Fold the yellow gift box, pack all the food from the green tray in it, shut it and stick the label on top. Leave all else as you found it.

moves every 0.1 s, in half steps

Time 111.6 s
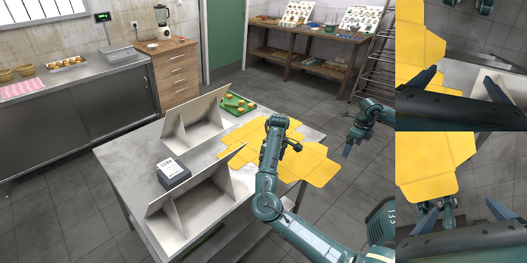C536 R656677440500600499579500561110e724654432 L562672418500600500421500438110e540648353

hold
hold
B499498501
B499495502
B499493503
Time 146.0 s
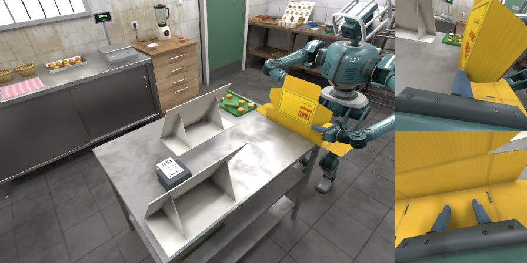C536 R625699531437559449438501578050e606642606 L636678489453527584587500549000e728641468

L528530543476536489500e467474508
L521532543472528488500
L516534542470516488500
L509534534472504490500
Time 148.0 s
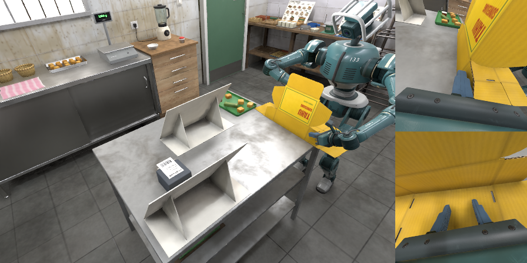C536 R625699531437559449438501578050e606642606 L633689485464545582591499541000e716641472

R499518504514500487500 L504530462482482497500e527486485
R499518504520500479500 L510518480485472502500e564470470
R499518504523500475500 L513510489488468507500
R499518502524500473500 L517510492488466507500
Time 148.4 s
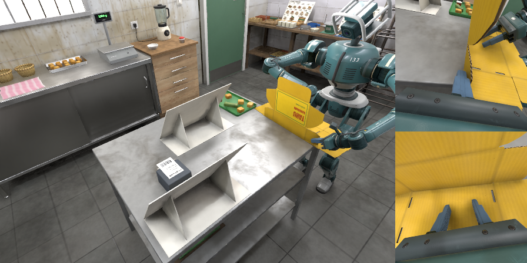C536 R625700531445570455438501578050e605639608 L635693479451554568583506556000e727637468

R499518502524500473500e495496509 L524508496488468507500
R499518504523500475500 L531502502490470508500
R499516504521500475500 L536496520492478506500
R499516504521500475500 L537490539494484507500
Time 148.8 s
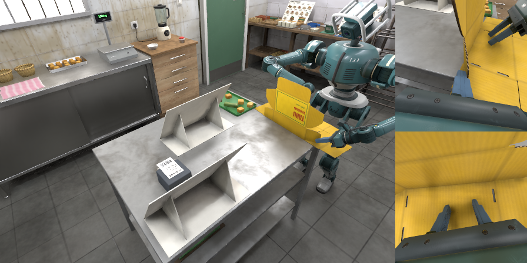C536 R625700531459585466437501578050e605637610 L641694481435555552569514571000e744634465

R499516504521500475500 L523484552495486509500
R499516502521500477500 L505482557495486509500
R499514502521500477500 L486488560496490505500
R499514504521500477500 L472494557
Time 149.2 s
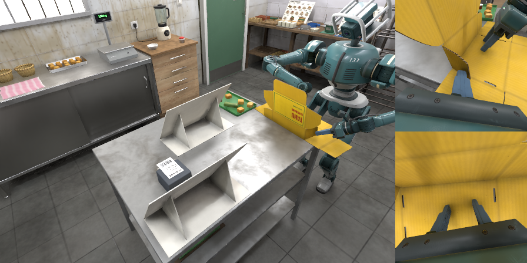C536 R625700531475594479437501578050e605636609 L643691493427553543560521577000e751630465

R499514504521500477500 L466506549500500500500
R499514504518502478500 L464516540500500500500
R499512504512502487500 L465518528
R501512504505500495500 L467514516
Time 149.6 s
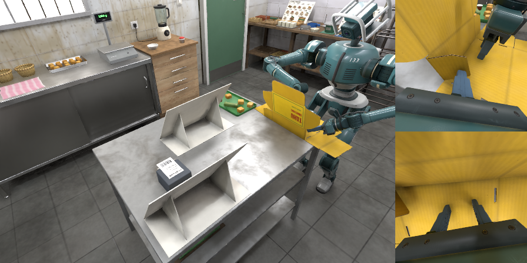C536 R625701530489599490438501578050e605637607 L635693501427553542560521577000e741630465

L478510506
L487506503
hold
hold
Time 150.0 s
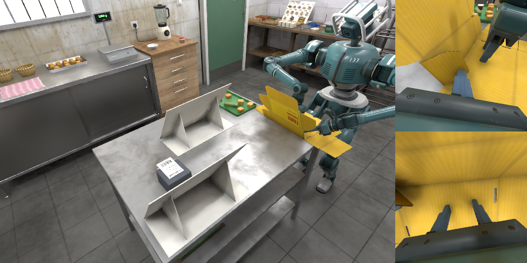C536 R625701531489599490437500578050e605637607 L632694502426553542560521577000e738631465

R499510504502500499500
L502502499
L514498495501502498500e511490499
L527494491501504496500e523488498
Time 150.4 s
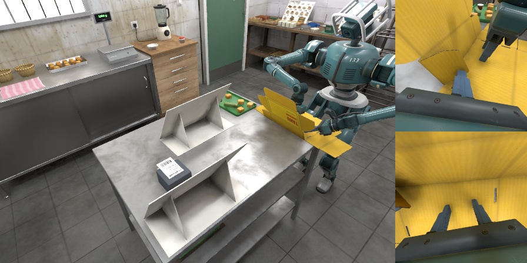C536 R625701531489599491437501578050e606637607 L634694502427553543560521577000e739630465

L546488477504510495500e540494497
L563488467506516493500e557498497
L578484463513514499500
L591486469521508508500
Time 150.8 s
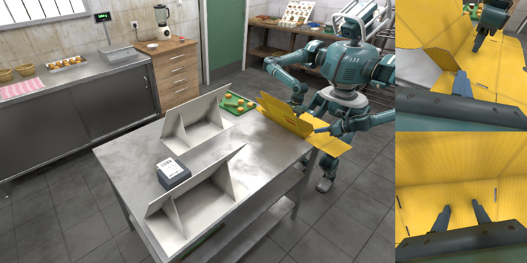C536 R625701531489599491437501578050e606637607 L647691496432553551567515572000e752630465

L602490484525506513500
L607496502527506514500
L608500515529508514500
L610504524529508514500
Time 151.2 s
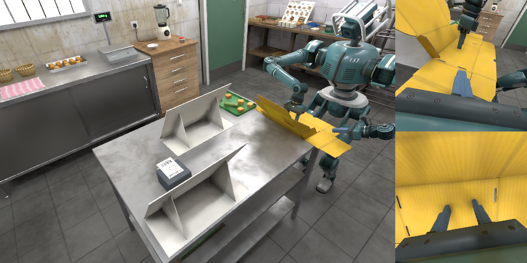C536 R625701531489599491437501578050e605637607 L669689495431535563569508572000e774638469

L611506526531508517500
L605510525531508517500
L581532522529508516500
L551556518525506515500e476520489
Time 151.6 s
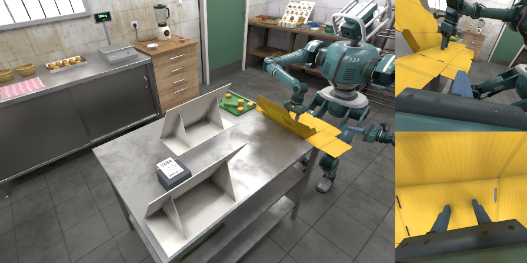C536 R625701531489599491437501578050e606637607 L691693500431512571572502569000e786640475

L514568525518504511500
L484564535512502509500
L463542558
L450514576
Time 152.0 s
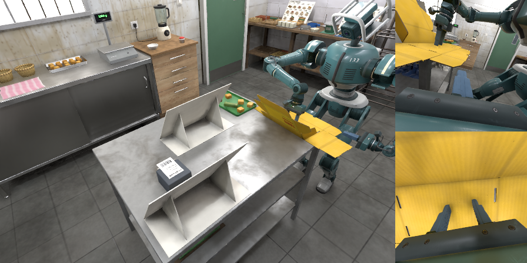C536 R625701531489599491437500578050e605637607 L690705508432500573573500568000e775647471

L444498584
L448494577e465516492
R501510502 L468482549500500500500
L484466521
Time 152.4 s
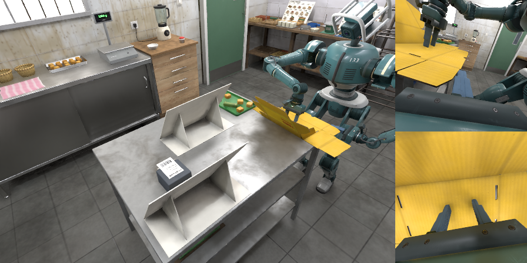C536 R624701531489599491438500578050e605637607 L680703524432500573573500568000e769651469

L492454500
L491450495497500497500
L485450494493498494500
R506514502 L480452490492496492500
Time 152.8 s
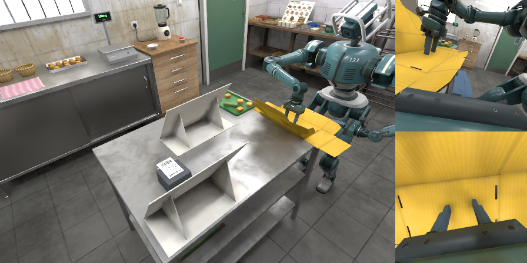C536 R624700531489599491438500578050e605637607 L678694523431503573573500569000e773645470

L475456487491494489500
L469462483489496489500
L464470482487496488500
L458478478485494486500
